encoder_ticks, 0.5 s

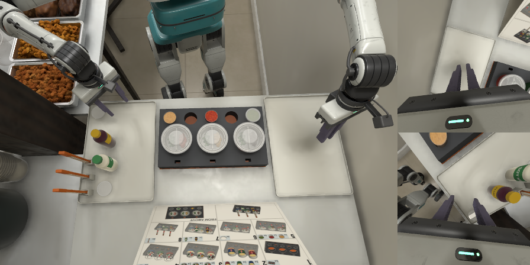R joints 106 83 -103 123 93 -87 8, 364 -358 93, 6 4 -100, 53 -85 0, 60. L joints 106 18 -112 42 -75 77 -149, 694 240 167, 26 4 -97, 15 -99 0, 16. Torso joints 358. Camera 762 -165 807, -29 7 -96, 30 95 -2
3255,2989,873,3450,3103,1055,2140,60,3254,2254,774,2526,1195,2927,349,16,358

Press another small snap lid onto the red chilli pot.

3236,3118,901,3390,3080,984,1882,60,3253,2253,774,2524,1194,2927,348,16,358
